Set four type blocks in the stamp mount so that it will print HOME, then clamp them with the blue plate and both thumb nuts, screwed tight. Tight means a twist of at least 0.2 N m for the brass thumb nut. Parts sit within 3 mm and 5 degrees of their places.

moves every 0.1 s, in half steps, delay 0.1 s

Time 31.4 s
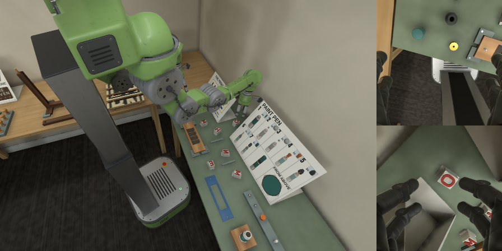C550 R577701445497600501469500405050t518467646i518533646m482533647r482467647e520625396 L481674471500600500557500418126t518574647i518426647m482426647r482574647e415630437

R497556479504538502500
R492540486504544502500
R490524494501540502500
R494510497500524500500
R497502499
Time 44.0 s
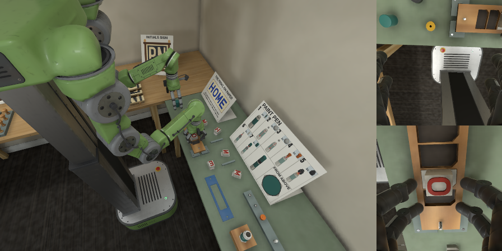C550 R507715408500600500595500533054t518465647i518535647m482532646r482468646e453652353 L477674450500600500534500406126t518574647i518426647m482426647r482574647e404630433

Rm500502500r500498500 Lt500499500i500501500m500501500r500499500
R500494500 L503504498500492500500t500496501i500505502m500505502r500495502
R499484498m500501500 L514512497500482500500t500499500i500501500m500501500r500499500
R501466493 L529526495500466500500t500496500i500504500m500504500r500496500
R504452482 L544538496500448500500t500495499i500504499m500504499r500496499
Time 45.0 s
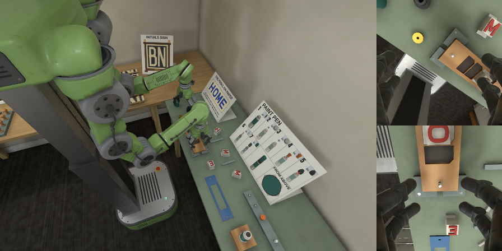C550 R512705391500600501595500533055t518464647i518535647m482535646r482465647e450652347 L494690448499600500587501450104t518560648i518440649m482440649r482560649e419640436

R531500384498500501500 L559552494501430497500t500494499i500505498m500505498r500495498
R529500385 L559552494501430497500t500490500i500508499m500508499r500492499
R526500384 L559550494501430497500t500490499i500510499m500510499r500490499
R523502383 L557550495501432497500t500492500i500511500m500511500r500489500
R522500384 L553548495501436497500t500493500i500512500m500512500r500488500
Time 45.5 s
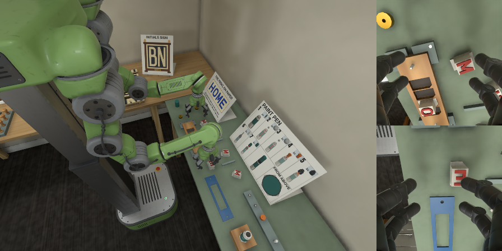C550 R520704361499600501595500533055t518464647i518535647m482535646r482465647e446652343 L511704446498600500599502514084t518551647i518451647m482451647r482549647e434645437

R520500385 L542536497500448496500t500494500i500512500m500512500r500488500
R518500382 L529524498500464496500t500494500i500512500m500512500r500488500
R515500381 L515512498501480497500t500493500i500505500m500505500r500495500
R512500383 Lt500492500i500505500m500505500r500495500
R512500383 L497500499t500496500
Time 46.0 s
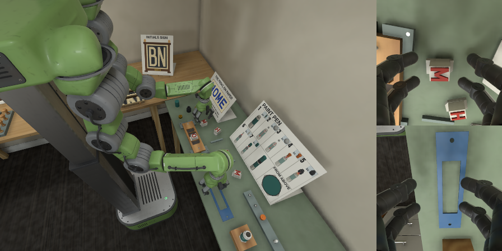C550 R526705329500600501595500533055t518464647i518535647m482535646r482465647e450651341 L520712446499600500588501548060t518541647i518465647m482465647r482535647e443644438

R512498383 Lt500491499i500516497m500516497r500484497
R510488396 Lt500497500i500501500m500501500r500499500
R507474415 Lt500495500
R503464445
R500464475
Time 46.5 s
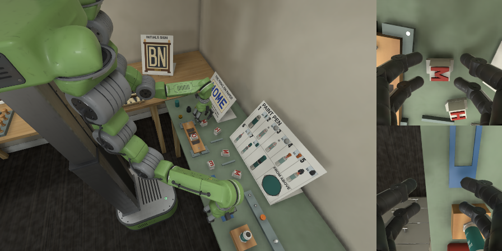C550 R529701303500600501595500533055t518464647i518535647m482535646r482465647e459649335 L520712446500600500588500547047t518533646i518470646m482470646r482530646e443644438

R499476494 Li500499500m500499500r500501500
R498490501
hold
hold
hold
R497498499
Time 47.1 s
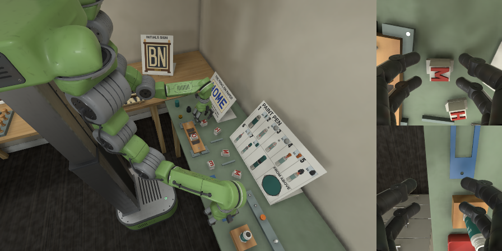C550 R529697301500600500595500533055t518464647i518535647m482535646r482465647e461648333 L520712446500600500588500547048t518532646i518468647m482468647r482532647e443644438

hold
L497498502
hold
L497498502
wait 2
L498506501
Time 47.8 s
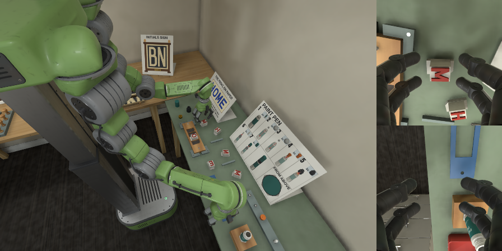C550 R529697301500600500595500533055t518464647i518535647m482535646r482465647e461648333 L519712446500600500588500547048t518532646i518468647m482468647r482532647e443645438

L498512501
L498520501499498498500
L498526501
L499524503500498500500
L499516503
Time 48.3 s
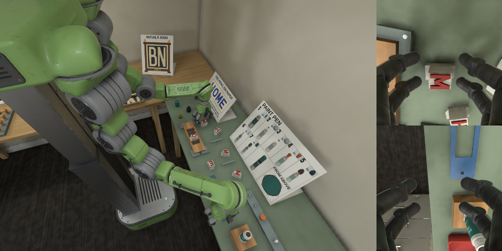C550 R529697301500600500595500533055t518464647i518535647m482535646r482465647e461648333 L520717446500600500588500548048t518532646i518468647m482468647r482532647e443645438

hold
hold
hold
Lt500497500i500503500m500503500r500497500
Lt500492500i500508500m500508500r500492500
Lt500497500i500502500m500502500r500498500
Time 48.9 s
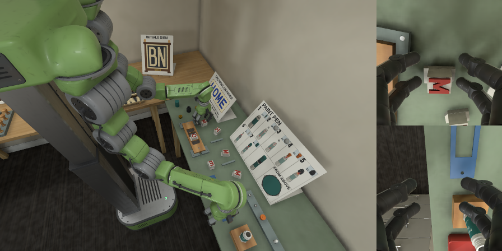C550 R529697301500600500595500533055t518464647i518535647m482535646r482465647e461648333 L520719446500600500587500549047t518531646i518468647m482468647r482532647e443645438

Lt500492498i500512497m500512497r500488497
Lt500498500i500502500m500502500r500498500
Lt500496500i500504500m500504500r500496500
Lt500498501i500502501m500498501r500502501
Lt500498500i500503500m500504500r500496500
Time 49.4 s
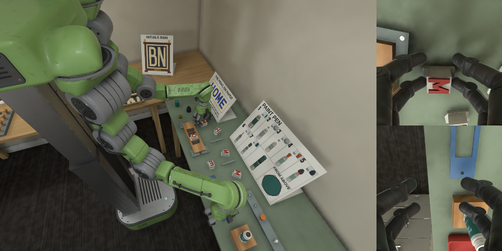C550 R529697301500600500595500533055t518464647i518535647m482535646r482465647e461648333 L520719446500600500587500549030t518523646i518477646m482476646r482524646e443645438

Lt500489496i500518494m500519494r500481494
Lt500477490i500532485m500534485r500466485
Lt500476488i500534481m500538480r500462480
Lt500488494i500517491m500533484r500467484
Lt500512506i500483508m500501501r500498501
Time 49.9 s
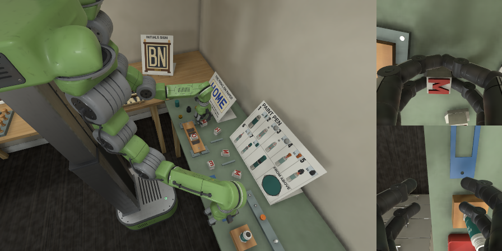C550 R529697301500600500595500533055t518464647i518535647m482535646r482465647e461648333 L520719446500600500587500549000t518508641i518498638m482479646r482521646e443645438

L498492501m500502501
L496482498
L489470488500502500500r500496500
L475464475500506500500m500505499r500495499
L458464455500510500500
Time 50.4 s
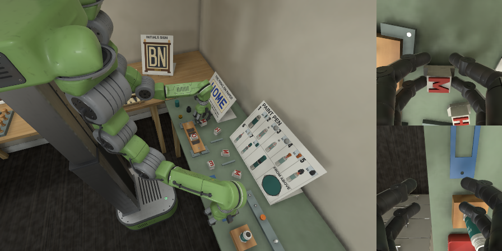C550 R529697301500600500595500533055t518464647i518535647m482535646r482465647e461648333 L518714444500600500588500548022t518520647i518481647m482477648r482523648e442645438

L443470436498514501500i500499500m500506499r500494498
L438474427498516501500
L440478431500516500500m500507498r500493498
L452484447500512500500r500493498
L469490465498508501500m500508498
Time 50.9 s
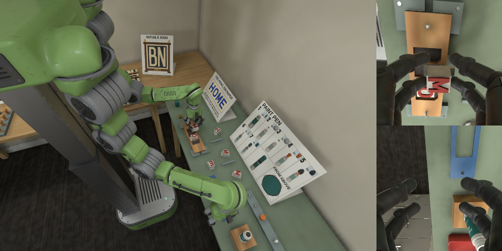C550 R529697300500600500595500533055t518464647i518535647m482535646r482465647e461648333 L504707427501600501593499536024t518520647i518480647m482477648r482522647e428648434

L484496484m500508498r500492498
L494498497499502503500m500509497r500492497
Lr500491497
hold
Lm500510497r500490497
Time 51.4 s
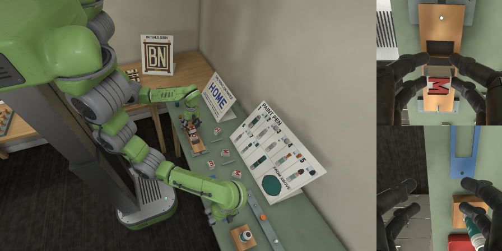C550 R529697301500600500595500533055t518464647i518535647m482535646r482465647e461648333 L501706424500600500594500533024t518520647i518480647m482478647r482522647e425648433

L498500501
L498504501m500510496r500489497
L499510503m500511496
L499518503r500489496
L499524503m500511496r500488496
L498524501499500498500m500512496
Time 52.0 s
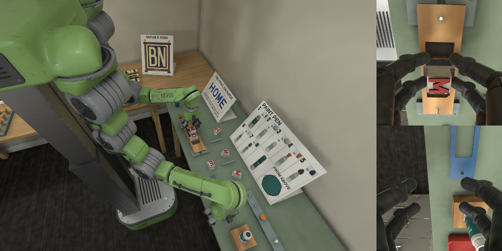C550 R529697301500600500595500533055t518464647i518535647m482535646r482465647e461648333 L501708424499600500594500533024t518520647i518480647m482478647r482522647e425648433

L498522501r500487496
L496520500
L497514502m500513496
L498510501r500486496
L498508501m500514496
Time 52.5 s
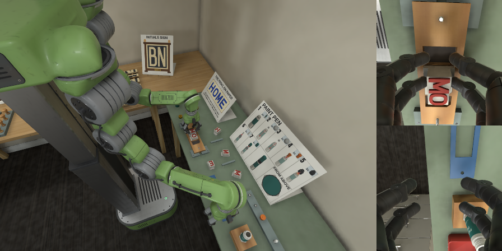C550 R529697301500600500595500533055t518464647i518535647m482535646r482465647e461648333 L501714424500600500594500533024t518520647i518480647m482478646r482522647e425649433

hold
Lr500485495
Lm500515496
Lr500484495
Lt500503500i500497500m500513496r500487495
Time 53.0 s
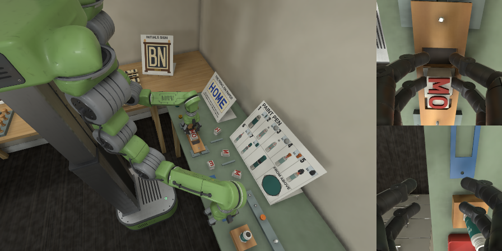C550 R529697301500600500595500533055t518464647i518535647m482535646r482465647e461648333 L501715424500600500594500533024t518520647i518480647m482478647r482522647e425649433

Lt500509500i500492500m500506497r500493496
Lt500514500i500486500m500499498r500500497
Lt500513500i500487500m500495498r500504498
Lm500493499r500507499
Lm500492499r500508500
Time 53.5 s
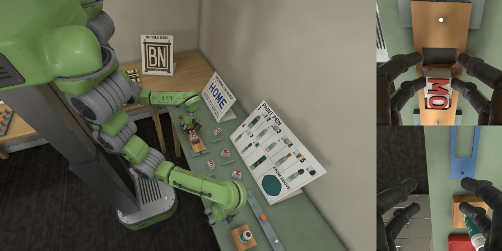C550 R529697301500600500595500533055t518464647i518535647m482535646r482465647e461648333 L501715424500600500594500533048t518532647i518469647m482476646r482523645e425649433

Lm500492501r500509502
Lm500493502r500507502
Lr500505502
L498490501m500498501
L498476497500496500500t500499500r500501500
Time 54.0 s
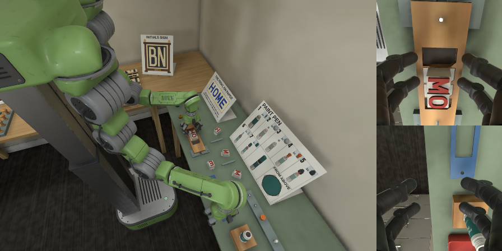C550 R529697301500600500595500533055t518464647i518535647m482535646r482465647e461648333 L501715424500600500594500533055t518536647i518465647m482465647r482534646e425649433

L504460479500484500500
L513452458500468500500i500501500m500502500r500499500
L527460430500444500500m500501500
L537476403500424500500t500499500
L543488389500412500500t500495499i500506499m500506499r500494499
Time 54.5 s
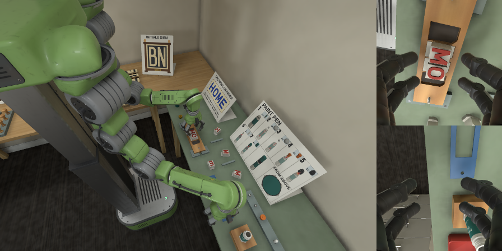C550 R529697301500600500595500533055t518464647i518535647m482535646r482465647e461648333 L505706415501600500583499556054t518535647i518465647m482465647r482535647e429648431

L544494383498408501500t500498500i500502500m500502500r500498500
L543500381497406499500t500496499i500506499m500507499r500494499
L542504384499408498500t500501500i500499500m500499500r500501500
L537516391499414498500t500501500i500499500m500499500
L534526405496424498500t500501500
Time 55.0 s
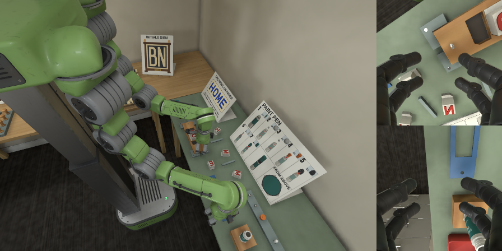C550 R529697301500600500595500533055t518464647i518535647m482535646r482465647e461648333 L517705384500600501513499599045t518531646i518470646m482470646r482530646e448642416

L523530432496444498500
L514526460496466498500
L505516484497484499500
L501504497
hold
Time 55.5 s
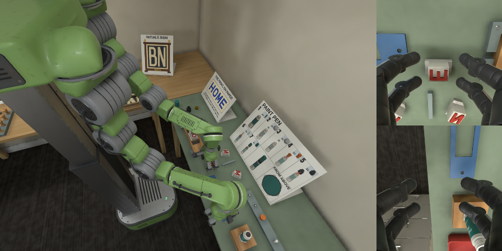C550 R529697300500600500595500533055t518464647i518535647m482535646r482465647e460648333 L523712367499600501468499595048t518532646i518468646m482468647r482532646e458633406

L497498502499500498500
hold
L498500501
hold
hold
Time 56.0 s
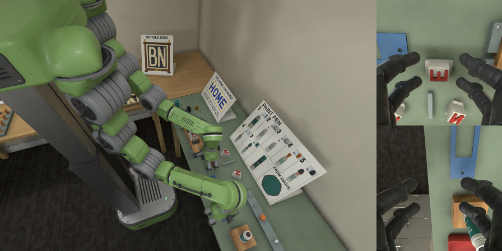C550 R529697301500600500595500533055t518464647i518535647m482535646r482465647e461648333 L523712367500600500468500595048t518532646i518468646m482468647r482532646e458634406

L497504502
L498512501
L498520501500502500500
L499526503
L499522503
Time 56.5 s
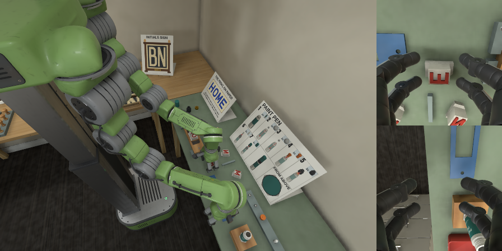C550 R529697301500600500595500533055t518464647i518535647m482535646r482465647e461648333 L523715367500600500468499595048t518532646i518468646m482468647r482532646e459633405

L498516501499500498500t500498500i500502500m500503500r500498500
L498506501t500492500i500508500m500508500r500492500
Lt500489500i500511500m500511500r500489500
L497498502t500497499i500505499m500505499r500496499
Lt500489497i500517495m500518495r500483495
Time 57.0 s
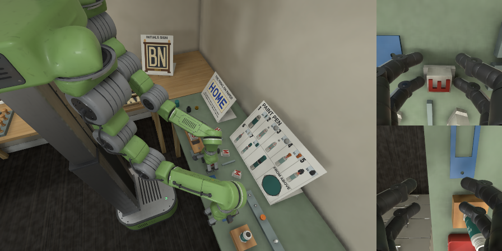C550 R529697301500600500595500533055t518464647i518535647m482535646r482465647e461648333 L524719367500600500469500595036t518525646i518474646m482474647r482526646e460632405

Lt500497500i500503500m500501500r500501500
Lt500495499i500507498m500509497r500491498
Lt500489496i500516494m500523491r500477492
Lt500479490i500530484m500536481r500463482
Li500526486m500535482
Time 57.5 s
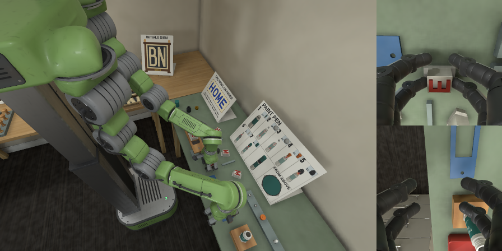C550 R529697301500600500595500533055t518464647i518535647m482535646r482465647e461648333 L524719367500600500469500595014t518517644i518486643m482479646r482523646e460632405

L498496501t500494497i500510495m500530486r500470486
L497488502t500512506i500482509m500501502r500498502
L496476505500504500500
L490460519500514500500
L484442537500524500500i500492502r500495500
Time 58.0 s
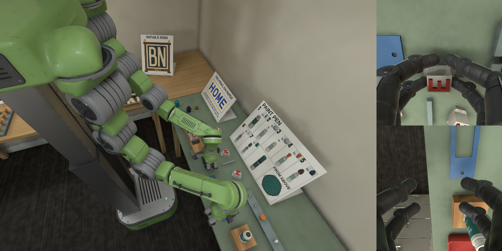C550 R529697301500600500595500533055t518464647i518535647m482535646r482465647e461648333 L523716368500600500470500595013t518516645i518488645m482477647r482523647e459633406

L474432560500540500500m500504499r500495499
L468432582500554500500i500499500m500505499r500494499
L461446598501566502500m500506499r500494498
L459466606504572502500m500507498
L456484612503578501500r500493497
